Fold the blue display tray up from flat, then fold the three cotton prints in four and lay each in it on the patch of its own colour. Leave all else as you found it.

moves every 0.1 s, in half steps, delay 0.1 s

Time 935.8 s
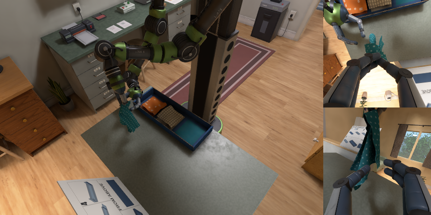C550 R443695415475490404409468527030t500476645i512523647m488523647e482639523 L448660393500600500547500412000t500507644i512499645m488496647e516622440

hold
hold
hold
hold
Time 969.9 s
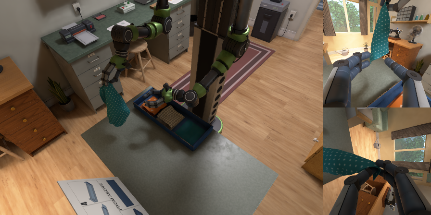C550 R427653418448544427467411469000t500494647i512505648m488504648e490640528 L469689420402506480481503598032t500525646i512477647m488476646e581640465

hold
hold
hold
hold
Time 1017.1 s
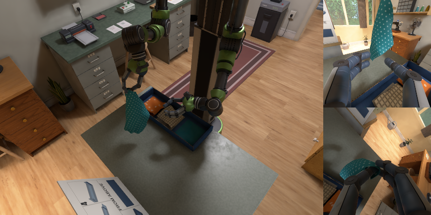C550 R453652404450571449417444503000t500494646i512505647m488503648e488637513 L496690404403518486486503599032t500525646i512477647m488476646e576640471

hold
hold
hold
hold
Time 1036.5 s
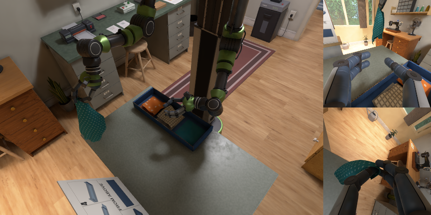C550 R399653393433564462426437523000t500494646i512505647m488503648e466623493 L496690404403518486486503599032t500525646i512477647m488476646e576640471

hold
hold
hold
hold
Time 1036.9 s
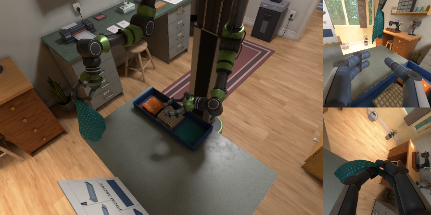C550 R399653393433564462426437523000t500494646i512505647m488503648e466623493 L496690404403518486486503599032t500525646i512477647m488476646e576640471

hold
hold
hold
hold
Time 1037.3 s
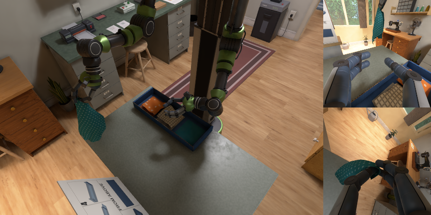C550 R399653393433564462426437523000t500494646i512505647m488503648e466623493 L496690404403518486486503599032t500525646i512477647m488476646e576640471

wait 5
R498504504
R501518504
R504534507
R506548508
R508552509
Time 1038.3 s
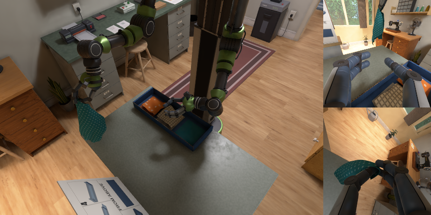C550 R399656393433564462426437523000t500494646i512505647m488503648e467624494 L496690404403518486486503599032t500525646i512477647m488476646e576640471

R511552509
R515550511
R521544516
R530538519
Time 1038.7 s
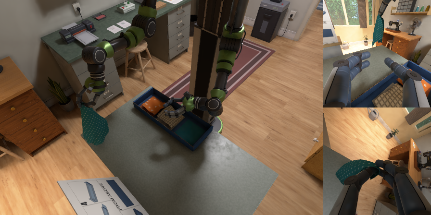C550 R401664394433564462426437523000t500494646i512505647m488503648e469626496 L496690404403518486486503599032t500525646i512477647m488476646e576640471

R535532523
R539532524
R539530524
R542530525
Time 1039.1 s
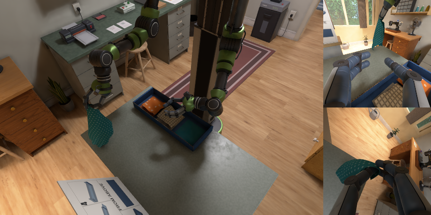C550 R407670397433564462426437523000t500494646i512505647m488503648e473629500 L496690404403518486486503599032t500525646i512477647m488476646e576640471

R542526525
R543524526
R543524526
R545522525
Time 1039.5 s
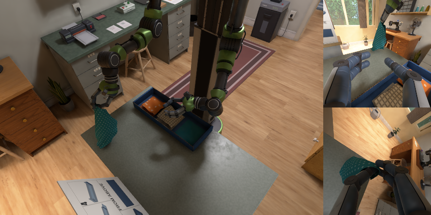C550 R413673400433564462426437523000t500494646i512505647m488503648e478633505 L496690404403518486486503599032t500525646i512477647m488476646e576640471

R545524525
R545522525
R545522525
R545520525
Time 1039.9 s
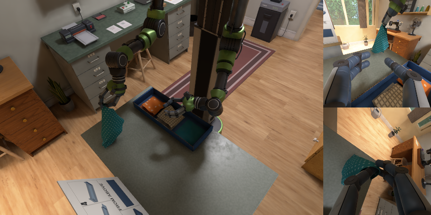C550 R422677404433564462426437523000t500494646i512505647m488503648e482635510 L496690404403518486486503599032t500525646i512477647m488476646e576640471

R545518525
R546520526
R546518526
R542518525
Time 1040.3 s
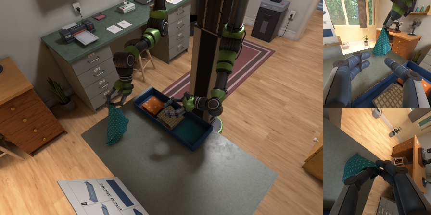C550 R428679407433564462426437523000t500494646i512505647m488503648e486637515 L496690404403518486486503599032t500525646i512477647m488476646e576640471

R531512518
hold
hold
hold
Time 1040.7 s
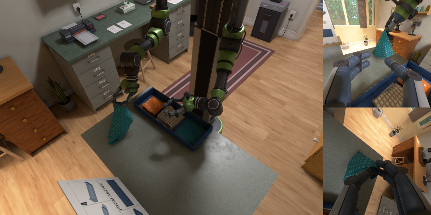C550 R433681409433564462426437523000t500494646i512505647m488503648e488638518 L496690404403518486486504599032t500525646i512477647m488476646e576640471

hold
R498502504
hold
hold
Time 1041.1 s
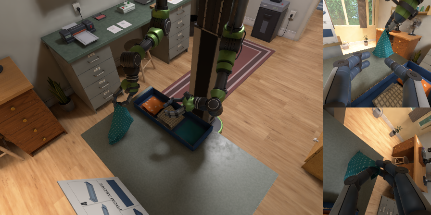C550 R433681409433564462426437523000t500494646i512505647m488503648e488638518 L496690404403518486486503599032t500525646i512477647m488476646e576640471

hold
hold
hold
hold
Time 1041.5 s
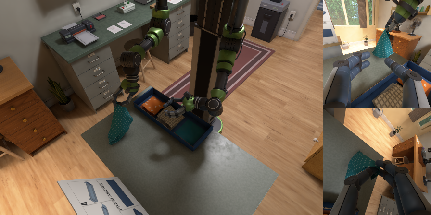C550 R433681409433564462426437523000t500494646i512505647m488503648e488638518 L496690404403518486486503599032t500525646i512477647m488476646e576640471

hold
hold
hold
hold
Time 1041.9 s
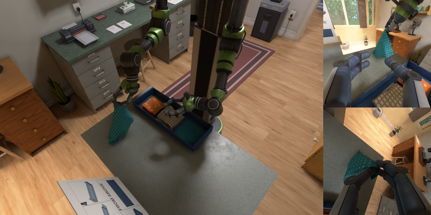C550 R433681409433564462426437523000t500494646i512505647m488503648e488638518 L496690404403518486486503599032t500525646i512477647m488476646e576640471

hold
hold
hold
hold
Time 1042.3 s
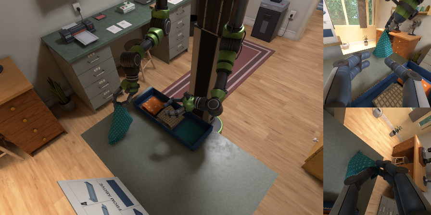C550 R433681409433564462426437523000t500494646i512505647m488503648e488638518 L496690404403518486486503599032t500525646i512477647m488476646e576640471

hold
hold
hold
hold
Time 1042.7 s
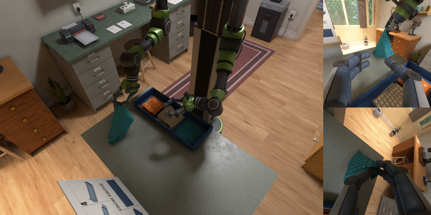C550 R433681409433564462426437523000t500494646i512505647m488503648e488638518 L496690404403518486486503599032t500525646i512477647m488476646e576640471

hold
hold
hold
hold
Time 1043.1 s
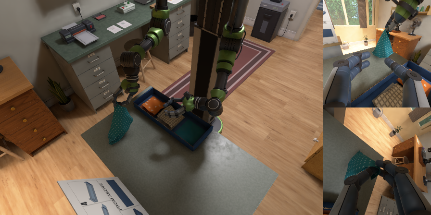C550 R433681409433564462426437523000t500494646i512505647m488503648e488638518 L496690404403518486486503599032t500525646i512477647m488476646e576640471

hold
hold
hold
hold
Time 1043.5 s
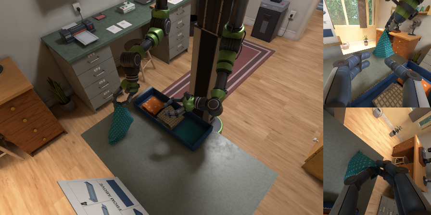C550 R433681409433564462426437523000t500494646i512505647m488503648e488638518 L496690404403518486486503599032t500525646i512477647m488476646e576640471

hold
hold
hold
hold
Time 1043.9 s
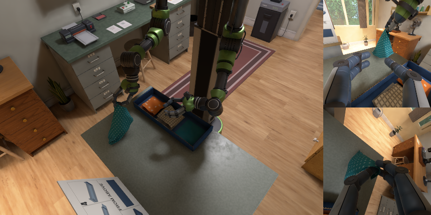C550 R433681409433564462426437523000t500494646i512505647m488503648e488638518 L496690404403518486486503599032t500525646i512477647m488476646e576640471

hold
hold
hold
hold
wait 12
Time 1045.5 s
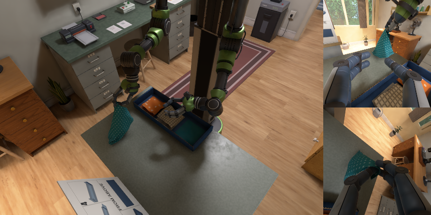C550 R433681409433564462426437523000t500494646i512505647m488503648e488638518 L496690404403518486486503599032t500525646i512477647m488476646e576640471

hold
hold
hold
hold
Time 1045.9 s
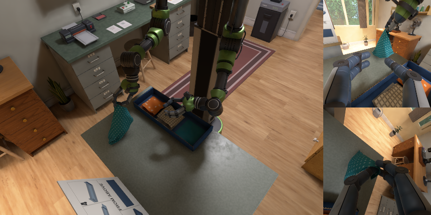C550 R433681409433564462426437523000t500494646i512505647m488503648e488638518 L496690404403518486486503599032t500525646i512477647m488476646e576640471

hold
hold
hold
hold
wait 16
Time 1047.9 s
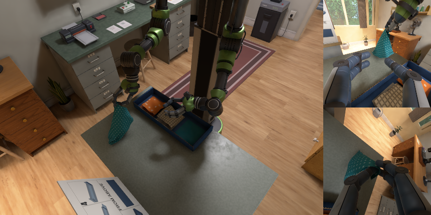C550 R433681409433564462426437523000t500494646i512505647m488503648e488638518 L496690404403518486486503599032t500525646i512477647m488476646e576640471

hold
hold
hold
hold
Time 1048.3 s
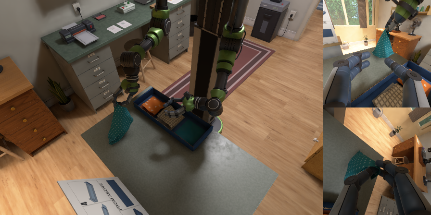C550 R433681409433564462426437523000t500494646i512505647m488503648e488638518 L496690404403518486486503599032t500525646i512477647m488476646e576640471

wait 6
R501502502494506500500
R506502500487512500500
R510502499482518500500
R512502498479520500500
R512502498477522498500
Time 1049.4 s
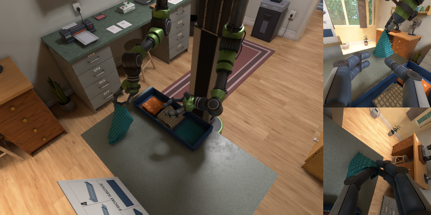C550 R434681409431562463428438532000t500494646i512505647m488503648e490639520 L496690404403518486486503599032t500525646i512477647m488476646e576640471

R510504499477522498500
R510502499477522498500
R510502497479520500500
R510502497479520500500
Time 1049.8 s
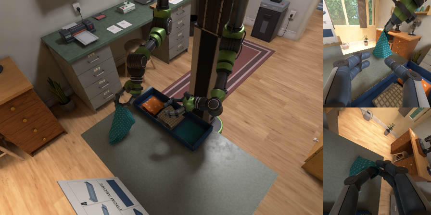C550 R436681408427558464432444547000t500494646i512505647m488503648e491639522 L496690404403518486486503599032t500525646i512477647m488476646e576640471

R512502498479520500500
R510502499479520497500
R510502499479522497500
R509502498477522498500
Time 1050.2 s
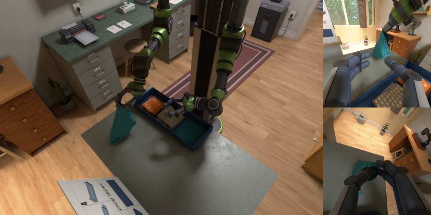C550 R438681407423554467438450561000t500494646i512505647m488503648e493640523 L496690404403518486486503599032t500525646i512477647m488476646e576640471

R510502497479522500500
R509502498479520500500
R510502497479520500500
R509502498479520500500
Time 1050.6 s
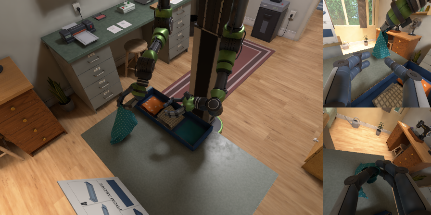C550 R440681406419551470446458573000t500494646i512505647m488503648e494640524 L496690404403518486486503599032t500525646i512477647m488476646e576640471

R509502498480520498500
R507502499486514499500
R503500500492508499500
hold
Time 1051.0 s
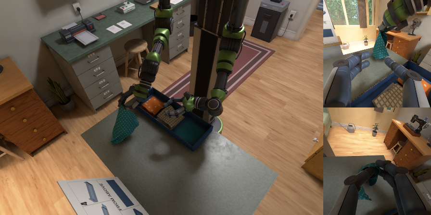C550 R441681405417549473454466582000t500494646i512505647m488503648e494640523 L496690404403518486486503599032t500525646i512477647m488476646e576640471

hold
hold
hold
hold
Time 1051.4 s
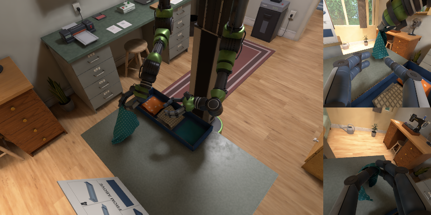C550 R441681405417548474455467583000t500494646i512505647m488503648e494640523 L496690404403518486486503599032t500525646i512477647m488476646e576640471

R497502505
hold
R495502507
hold
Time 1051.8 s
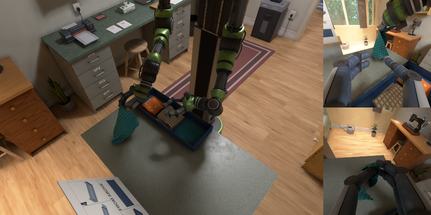C550 R441681405417548474455467583000t500494646i512505647m488503648e494640523 L496690404403518486486503599032t500525646i512477647m488476646e576640471

hold
hold
hold
hold
